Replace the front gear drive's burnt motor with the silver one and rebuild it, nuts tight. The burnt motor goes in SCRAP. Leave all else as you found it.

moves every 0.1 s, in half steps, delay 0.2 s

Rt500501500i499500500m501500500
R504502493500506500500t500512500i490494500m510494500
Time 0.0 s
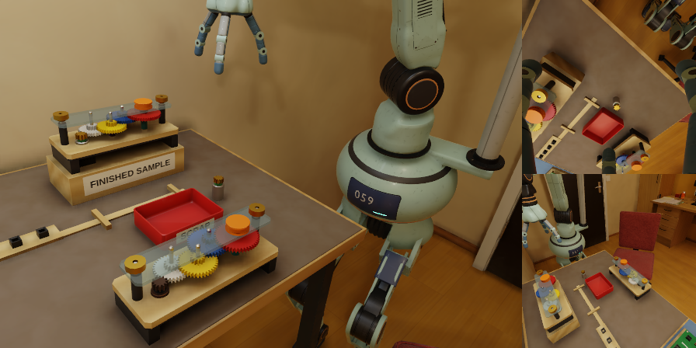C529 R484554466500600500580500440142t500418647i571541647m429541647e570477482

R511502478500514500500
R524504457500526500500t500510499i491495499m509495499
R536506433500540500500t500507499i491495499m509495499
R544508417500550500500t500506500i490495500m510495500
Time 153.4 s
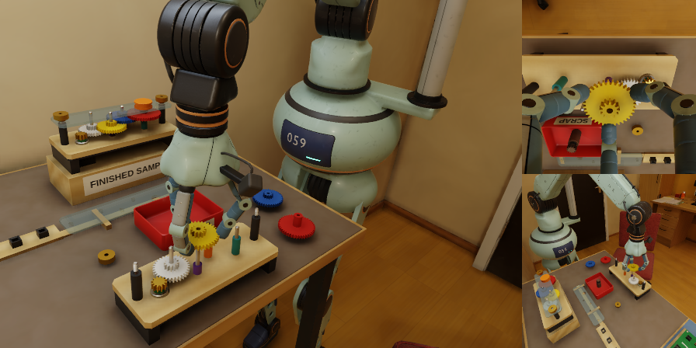C529 R485587361500600500403500476048t500468646i528517646m473516646e515476427

R499514502498488499500
R500518503498490499500
R499516502
R499514502500498500500
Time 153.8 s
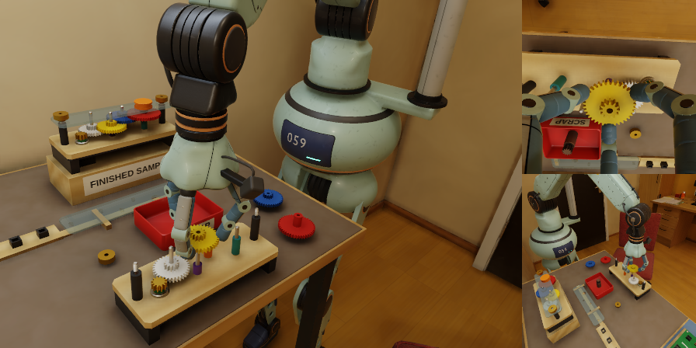C529 R485589361500600499404500471048t500468646i528517646m473516646e514476427

R500512500
hold
hold
hold
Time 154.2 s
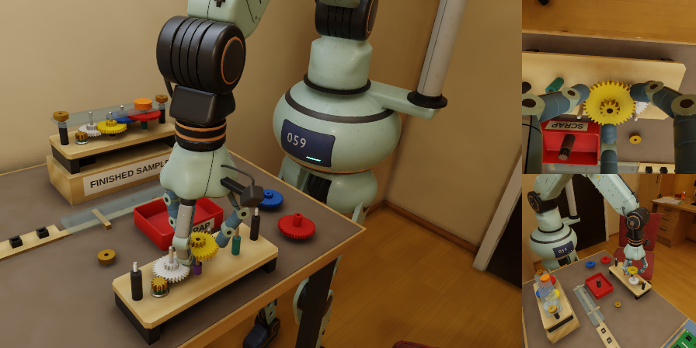C529 R485592361500600499405500469048t500468646i528517646m473516646e514478426

R500510500
R500522500
R500528500i485490494m516493494
R500528500
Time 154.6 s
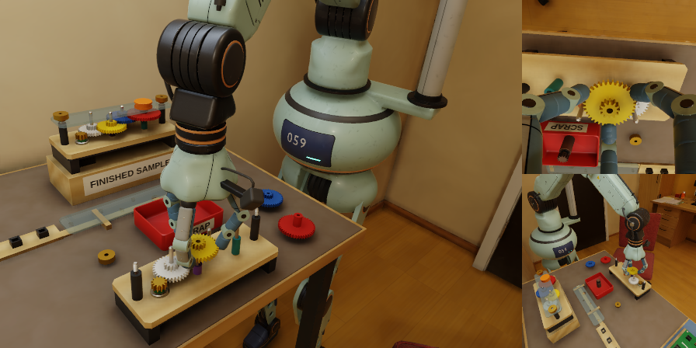C529 R485594361500600499405500469048t500468646i528517646m473516646e514478426

R500524500
R500516500
hold
hold
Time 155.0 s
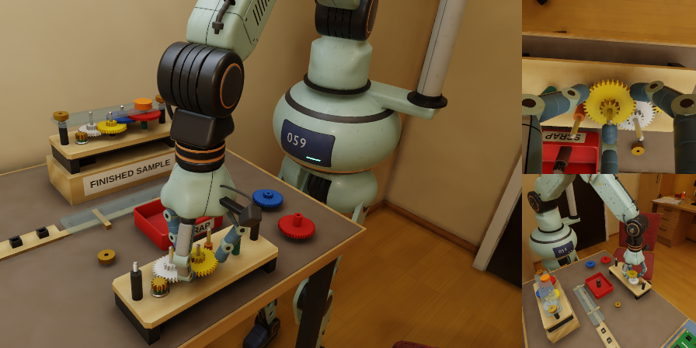C529 R485599361500600499405500469048t500468646i529516646m473516646e513482424

R500502500t500509497i488493496m511494496
Rt500503499i496498499m504498499
R500502500500498500500t500499500i501500500m499501500
R500500500t500497500i503501500m497502500
R500488500500500500500t500495500i504502500m496502500
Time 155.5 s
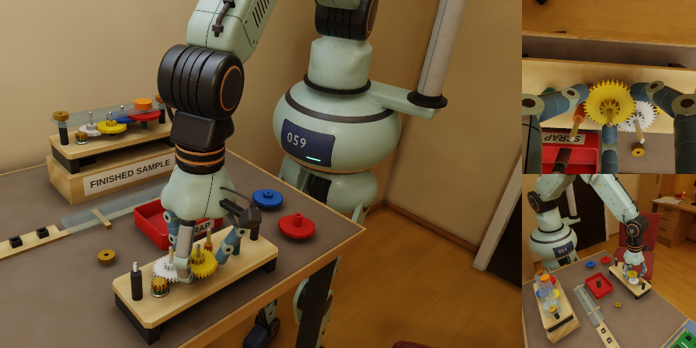C529 R485599361500600499405500469049t500468646i529517646m473517646e513482424

R500470500t500491500i507504500m492504500
R500448500i505503500
R502434504t500496500
R511442528500490500500
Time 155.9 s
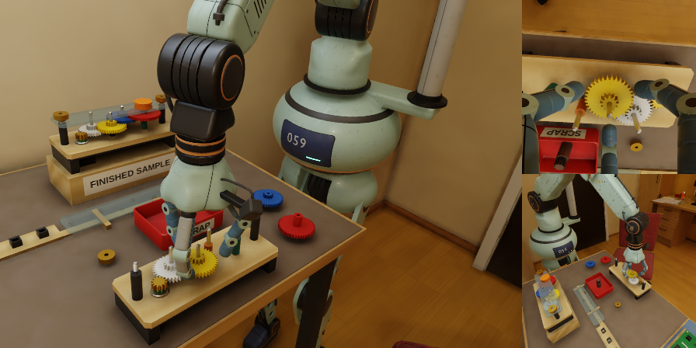C529 R485595361500600499405500469063t500460646i535519646m467520646e513480425

R521458555500476500500
R533478578502466501500
R538492591502462501500
R540500598503458500500
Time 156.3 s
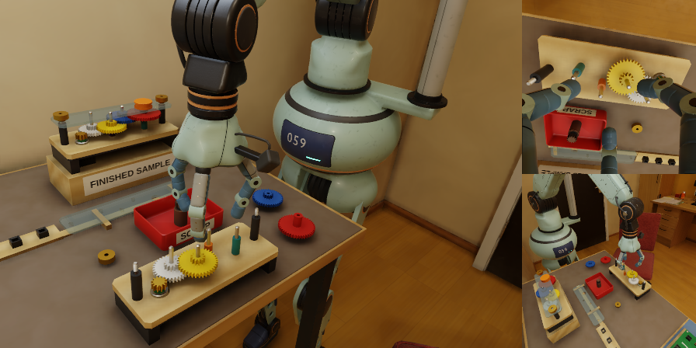C529 R488584369500600498409499458068t500458646i536520646m464521646e516469432

R539500596501458498500
R540500598501458498500
R540502595503458500500
R540514592503460500500
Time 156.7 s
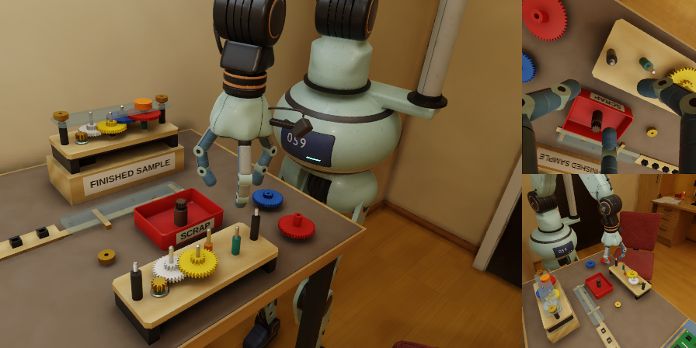C529 R497584390500600498427499432068t500458646i536520646m464521646e521457443

R538528591503462500500
R535544588503462500500
R533556581501464498500
R531562571501470498500
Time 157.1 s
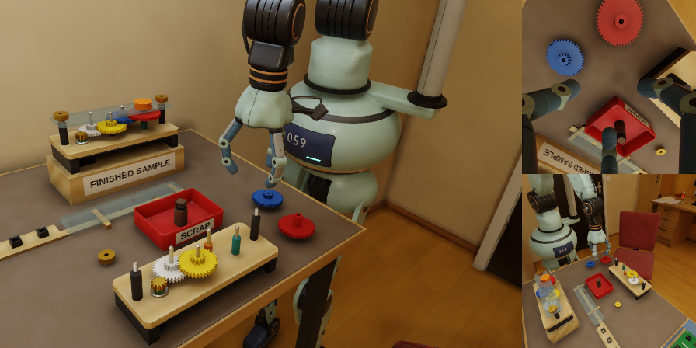C529 R506588411499600499451499413068t500458646i536520646m464521646e524450451

R525560560503474500500
R514550539502484501500
R505536515500494500500
R503518503
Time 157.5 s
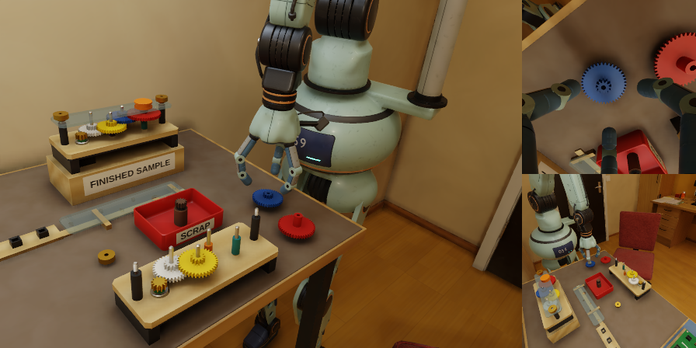C529 R512601425500600500471500404068t500458646i536520646m464521646e522453448

R500506500
hold
hold
R500512500
R497526500
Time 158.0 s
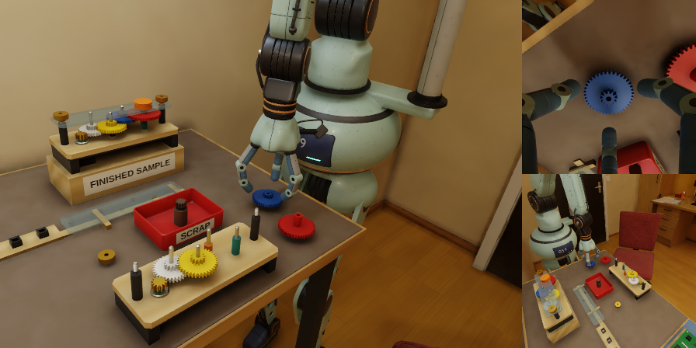C529 R512604426500600500472500404068t500458646i536520646m464521646e520456444

R497528500
R498524499
R500514500
hold
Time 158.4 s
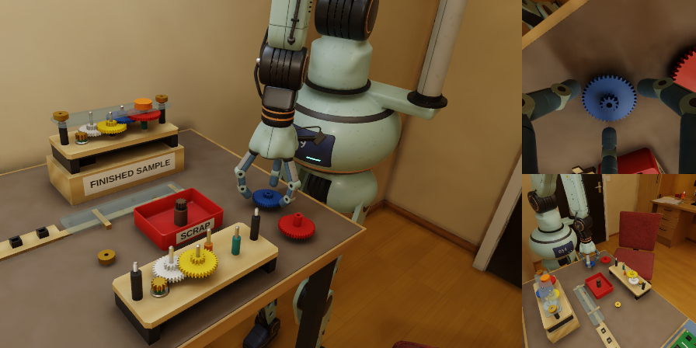C529 R512609426500600500472500404068t500458646i536520646m464521646e518460441

hold
hold
Rt500504501i496498501m504498501
R500500500500498500500
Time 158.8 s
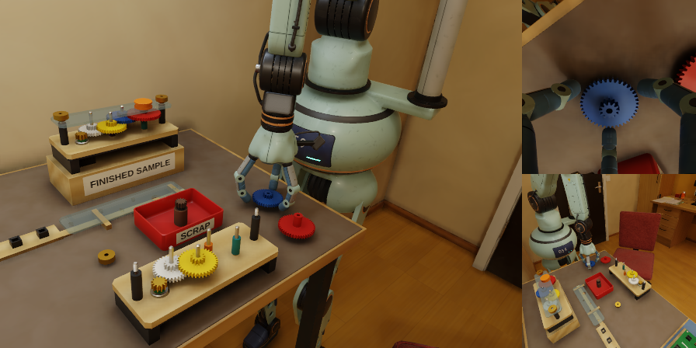C529 R512610426500600500472500404068t500458646i536520646m464521646e517461439

Rt500504500i496498500m504497500
Rt500505500i495498500m504497500
Rt500505500i495498500m505497500
R500498500t500502500i499500500m501499500
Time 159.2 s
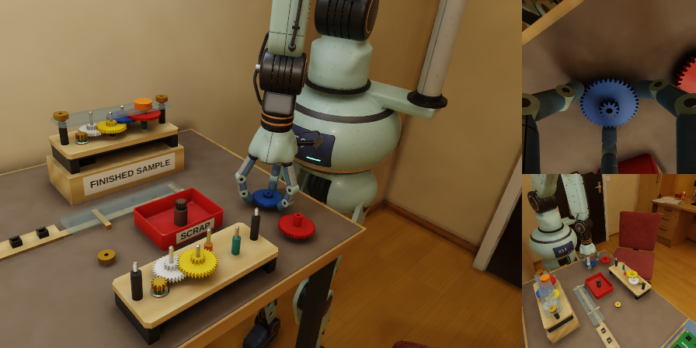C529 R512610426500600500473500404059t500462647i533518647m468519647e517461439

R500484500t500504498i494496498m506496498
R501468498t500510497i487492496m513493496
R498452493t500514495i482489493m518490493
R493442481t500513496i483490494
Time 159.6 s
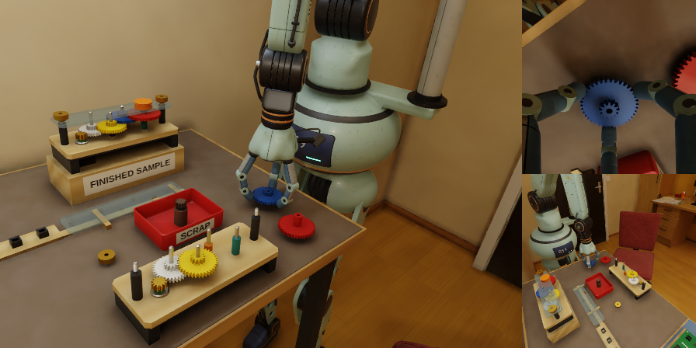C529 R512608426500600500473500404056t500464646i531518647m469518647e518460441

R482436456
R472432431
R464434416m515490495
R460440411
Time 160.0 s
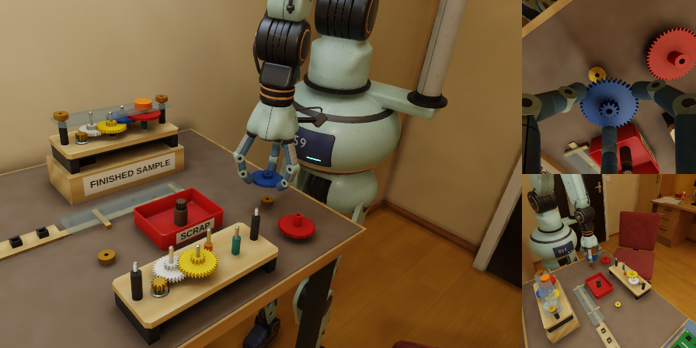C529 R509595419500600500473500404054t500465646i531517646m471518646e522452449

R458460404
R457480400
R456494397
R455498396
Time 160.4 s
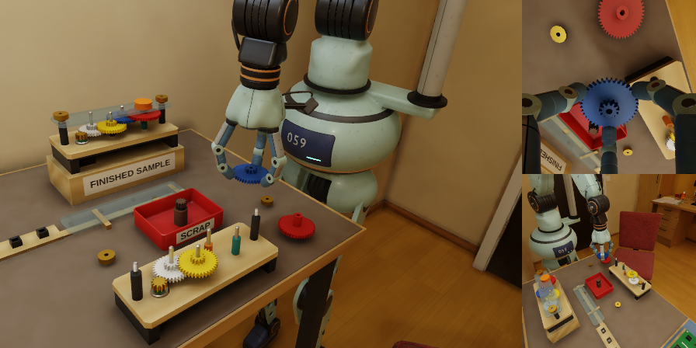C529 R500584399500600500473500404054t500465646i531517646m470517646e523451449

R455500399
R460504408
R472514434
R485524466
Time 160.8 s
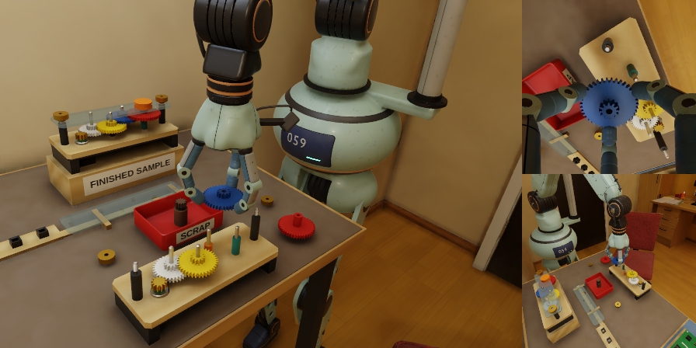C529 R491584377500600501473501404054t500465646i531517646m470517646e519462438

R495518488i482492494
hold
hold
hold
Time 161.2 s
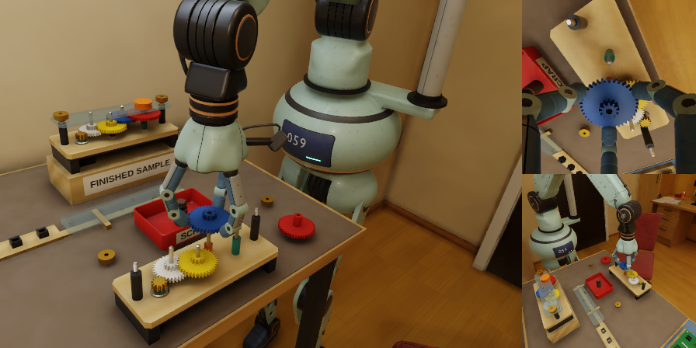C529 R488587370500600501473501404054t500465646i531517646m470517646e516470432

R499508502499506502500
R499516502497510500500
R499518502498508499500
R498516499
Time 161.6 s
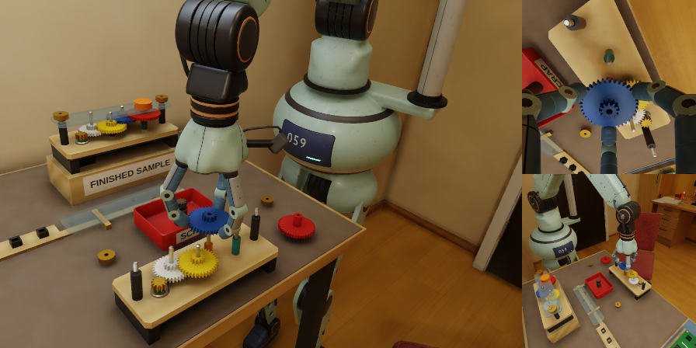C529 R488588370500600500470500405054t500465646i530518646m470517646e516469432

R500514500500502500500
R500510500500502500500
R500508500i484490494
hold
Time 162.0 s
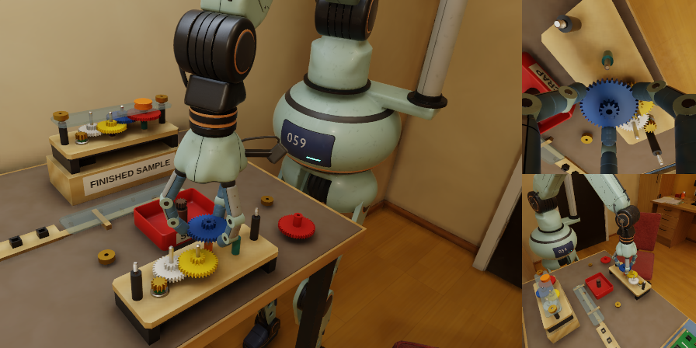C529 R488591370500600499467499406054t500465646i530518646m470517646e515471431

hold
hold
R500508500
R500516500
R500522500
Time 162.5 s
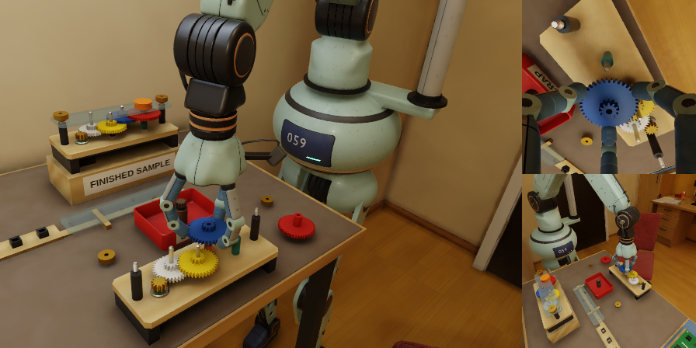C529 R488592370500600499467499406054t500465646i531517646m470517646e515472430

R500520500
R500516500
R500512500
hold
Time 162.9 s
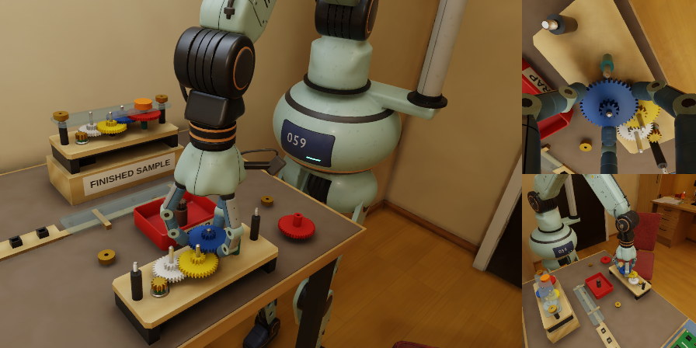C529 R488596370500600499467499406054t500465646i531517646m470517646e514474429

hold
R500502500t500509498i487494496m512493496
Rt500503499i496498499m504498499
Rt500499500i501500500m499500500
R500500500t500497500i503501500m497501500
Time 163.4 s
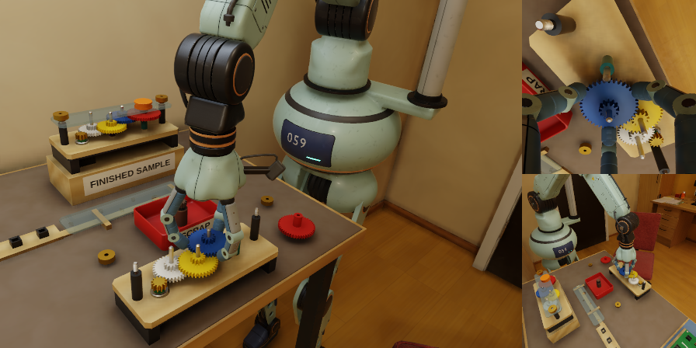C529 R488598370500600499467499406054t500465646i531517646m470517646e514475428

R500486500t500495500i504502500m496502500
R500466500t500491500i507505500m492505500
R502444501t500493500
R508432506500506500500i504503500m496503500
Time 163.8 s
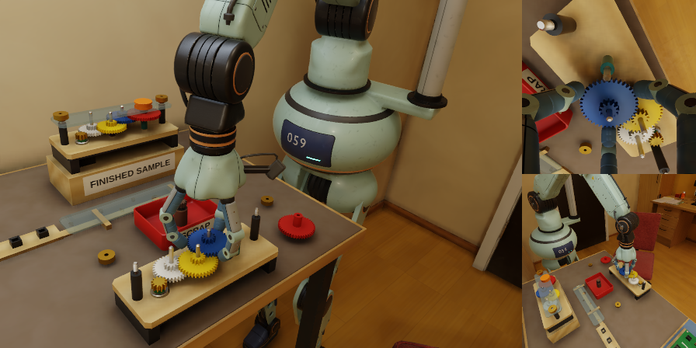C529 R488597370500600499467499406060t500462646i534518646m467519646e514474429

R534450531500526500500
R563476556501548498500
R578490569503558500500
R581498572503562500500
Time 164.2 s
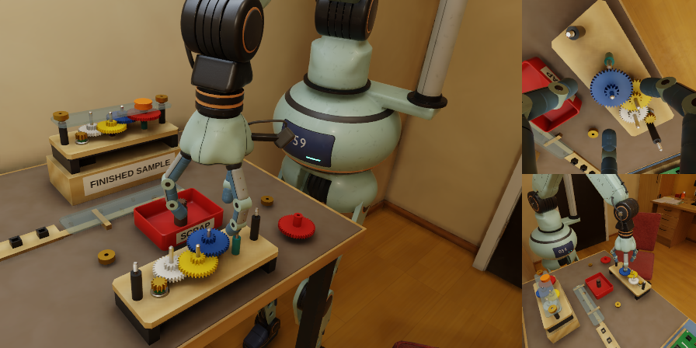C529 R491585373500600499459499409074t500455646i539522646m461523646e518465435

R581502572500562500500
R581504572500562500500
R582514573501562498500
R575528566501558498500
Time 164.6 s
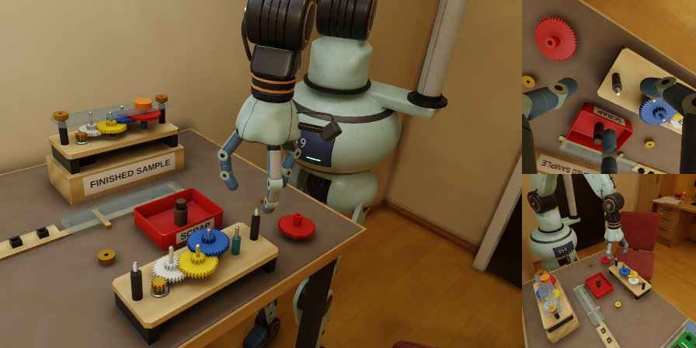C529 R508584388499600499423499436074t500455646i539522646m461523646e526455443

R552556547501542498500
R531576529501526498500
R514570512
R503546503
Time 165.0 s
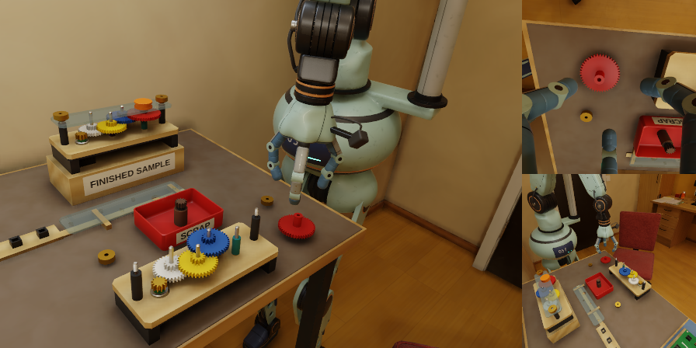C529 R523590402499600499404499471074t500455646i539522646m461523646e532452445

R500522500500500500500
hold
hold
R500510500
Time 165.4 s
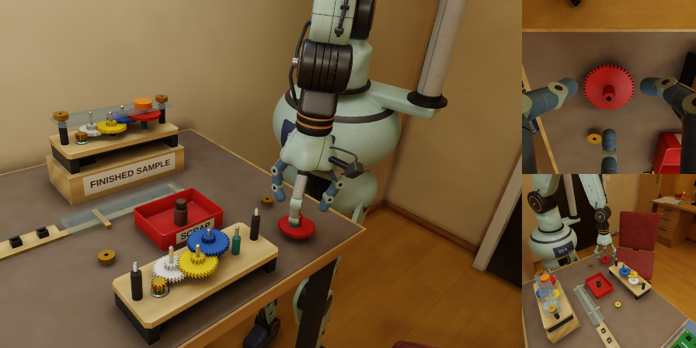C529 R525601403500600500403500476074t500455646i539522646m461523646e531458437

R500520500
R500530500
R500536500
R499532502
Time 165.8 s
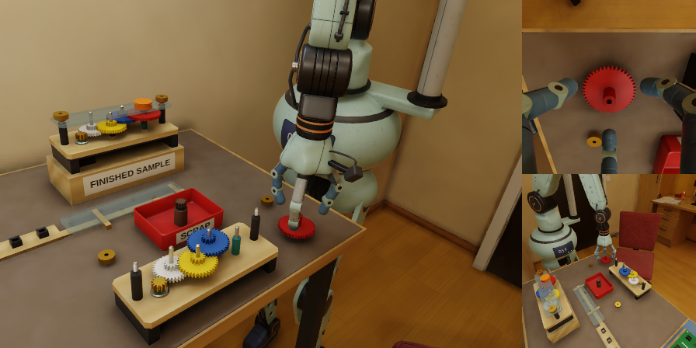C529 R525603404500600500403500476074t500455646i539522646m461523646e530460436

R500522500
R500510500
R500504500
hold
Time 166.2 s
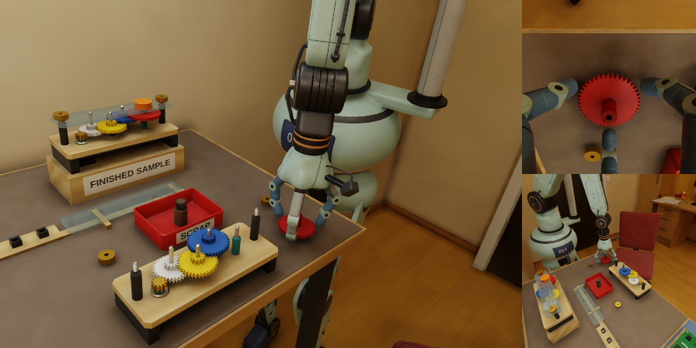C529 R525610404500600500403500476074t500455646i539522646m461523646e529464431

hold
Rt500505500i496498500m504497500
hold
Ri496498500m504497500
Rt500504500i496498500m504498500
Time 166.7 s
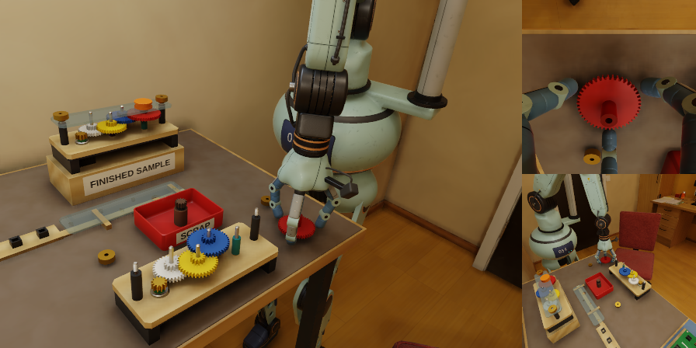C529 R525610404500600500403500476073t500456646i539522646m462522646e529465431

Rt500504500i496498500m504498500
R500498500t500504500i496498500m504498500
R500484500t500501500
R500470500t500506499i491494498m509494498
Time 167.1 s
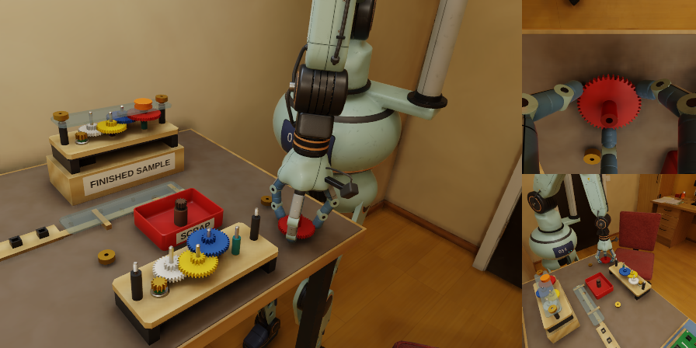C529 R525610404500600500403500476062t500461646i534520646m466520647e529465431

R500458500t500512497i485491495m516491495
R502450501t500514496i483490494m517490494
R500446500i484491495
R498444499m516491495
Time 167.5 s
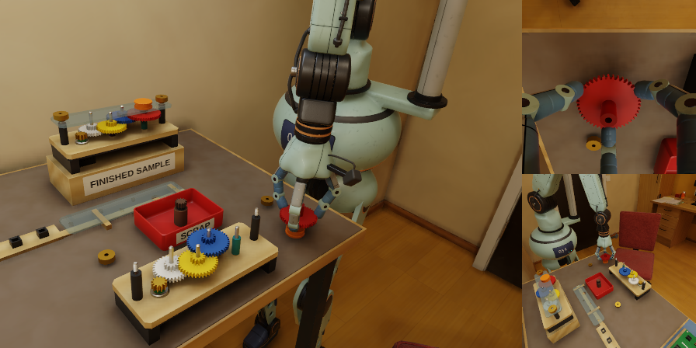C529 R525603404500600500403500476059t500462646i533519646m468518646e530460435

R491442489
R480440475
R459448452
R441462431
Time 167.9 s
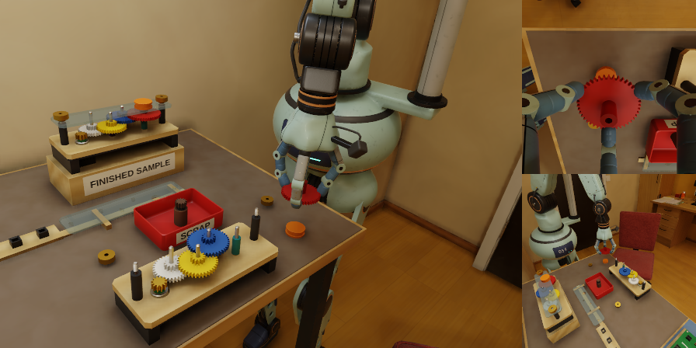C529 R524590402500600500403500476059t500463646i532519646m468518646e532453444

R428480418
R427494416
R428500418
R431504423
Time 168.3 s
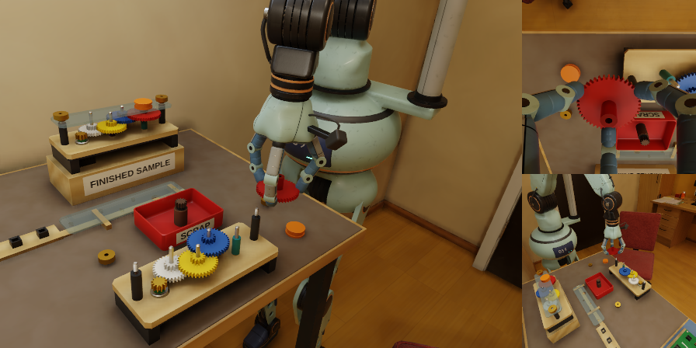C529 R511583387500600500403500476059t500463646i532519646m468518646e528454443

R453514447
R476524472
R492516491
R498506499
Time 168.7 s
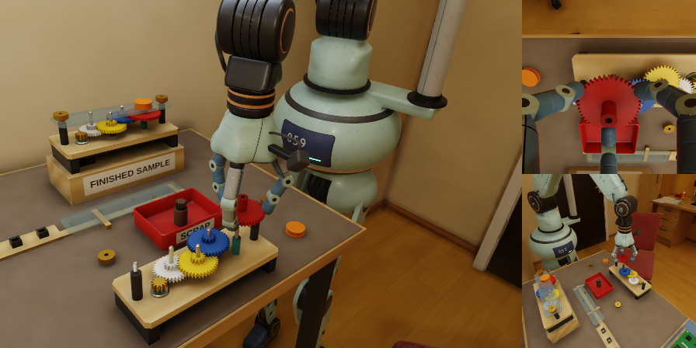C529 R499586373500600501403501476059t500463646i532519646m468518646e522464435

hold
hold
R500508500500502500500
R500514503500504500500
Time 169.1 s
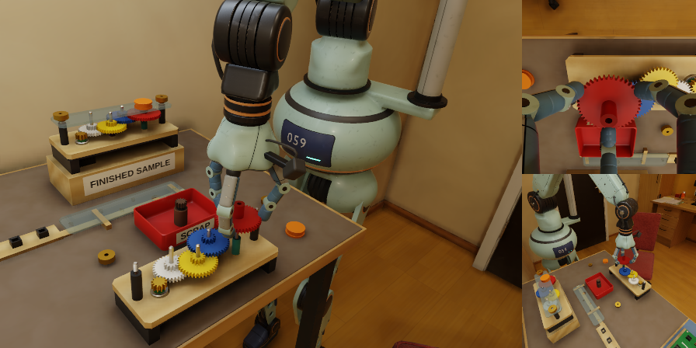C529 R498587373500600500403500476059t500463646i532519646m468518646e521466433

R499516502
R500516500
R500514500
R500512500
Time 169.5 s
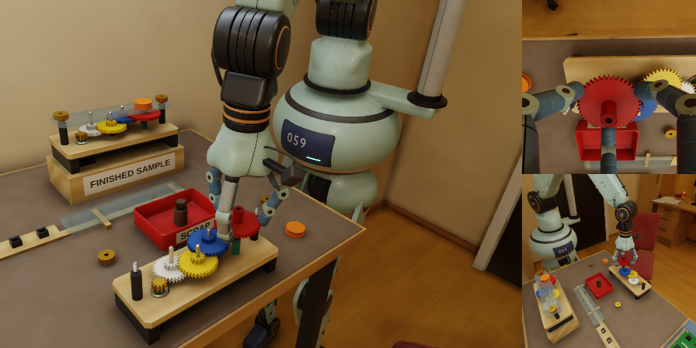C529 R498590373500600500403500478059t500463646i532519646m468518646e520467432

Ri485490495m517492495
R500502500
hold
hold
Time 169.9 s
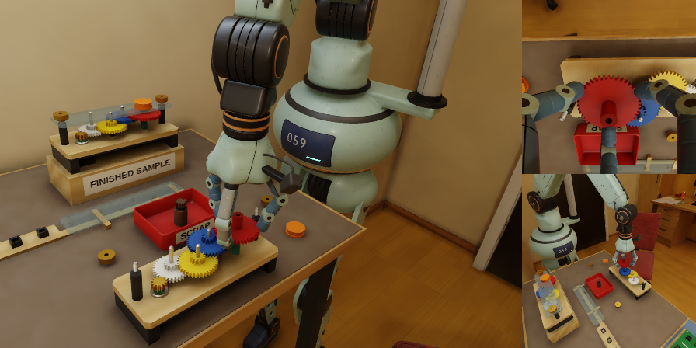C529 R498592373500600500403500478059t500463646i532519646m468519646e520468431

R500510500
R500518500
R500518500
R500514500
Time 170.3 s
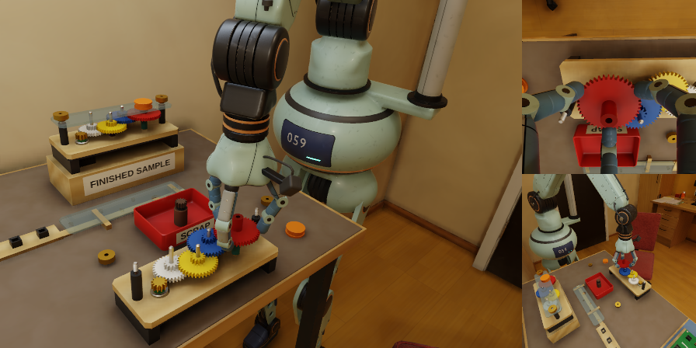C529 R498594373500600500403500478059t500463646i533518646m468519646e520469431

R500508500
Rm516490495
hold
hold
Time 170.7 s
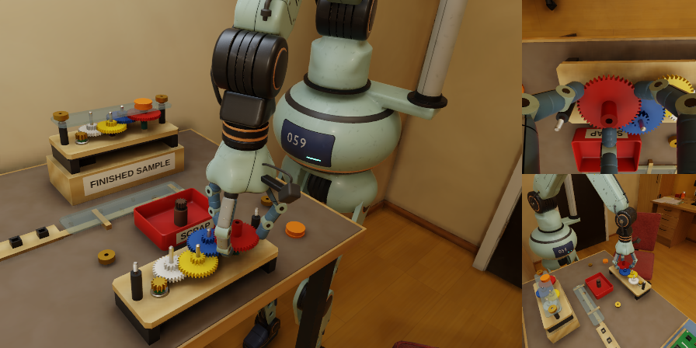C529 R498596373500600500403500478059t500463646i533518646m468519646e519470430

Rt500506499i492495498m508495498
Rt500501500i500500501m501500500
R500504500t500498500i502501500m498501500
R500502500t500496500i503502500m497502500
R500486500t500489500i509505500m491506500
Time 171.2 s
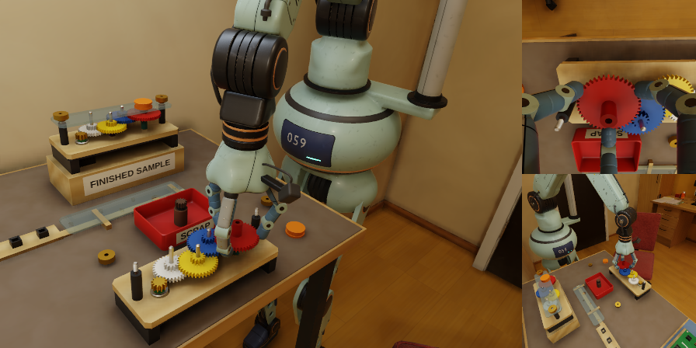C529 R498596373500600500403500478060t500462646i533519646m467519646e519470430

R500466500t500489500i509506500m490506500
R493446505500504500500t500493500i507504500m493504500
R482434511500510500500i503502500
R453450528500524500500
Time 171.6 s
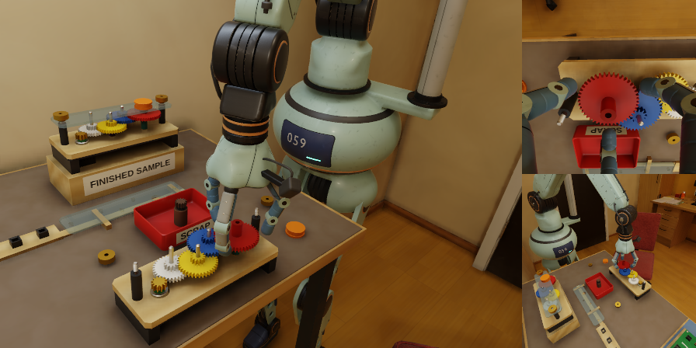C529 R498592373500600500403500478078t500452646i540523647m460523647e520468431

R423470544500538500500
R408482553501544498500
R405484553500546500500
R404484554502548501500
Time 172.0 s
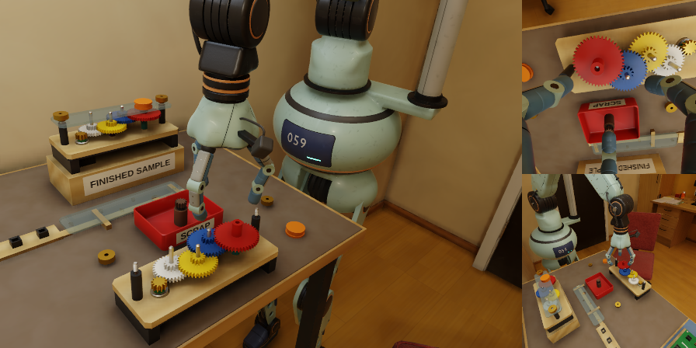C529 R488582379500600500400500495084t500450646i543525647m457525646e517462438

R408482553502546501500
R405482553502546501500
R405484553502546501500
R406486554502546501500
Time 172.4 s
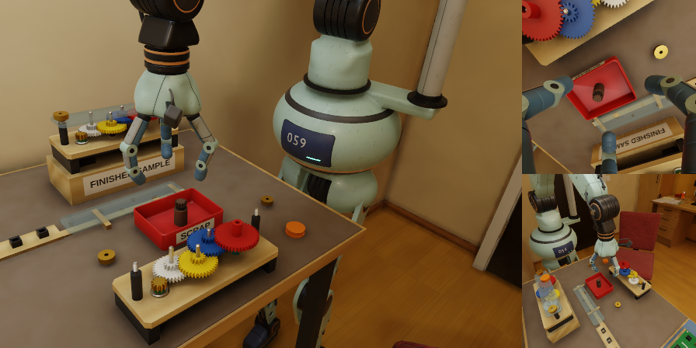C529 R467578390500600500405500530084t500450646i543525647m457525646e509461445

R408486553500544503500
R417504545499540502500
R435532536500532500500
R461568522502518501500
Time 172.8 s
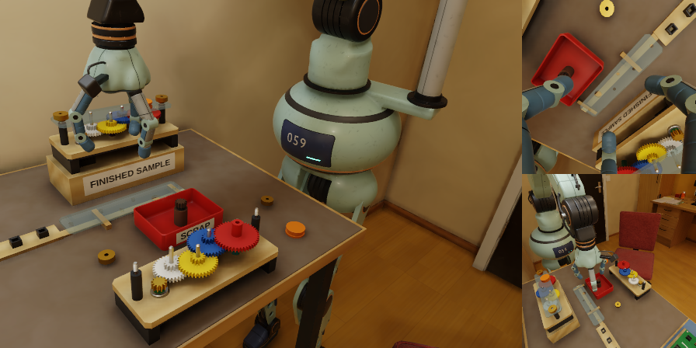C529 R446575402500600500421500561084t500450646i543525647m457525646e500463451

R486596507502506501500
R498608499
R500600497
R500576500
